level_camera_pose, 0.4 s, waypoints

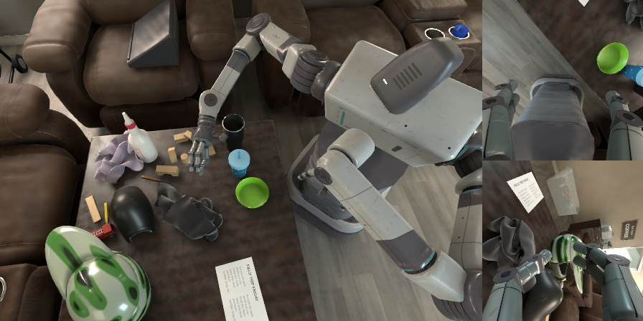R -143 798 409, -15 34 -93, -23 -92 -30, 32, tips 0 -25 146, 12 24 147, -12 24 147. L 245 745 311, 0 100 0, -79 0 62, 126, tips 0 75 145, 12 -74 147, -12 -74 147. Camera 1060, 0 87 49, 100 0 0
R464700352485534407477408470032t500500500i500500500m500500500 L561686328500600500421500562126t500500500i500500500m500500500

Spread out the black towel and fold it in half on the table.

R457720345460561431455422457032
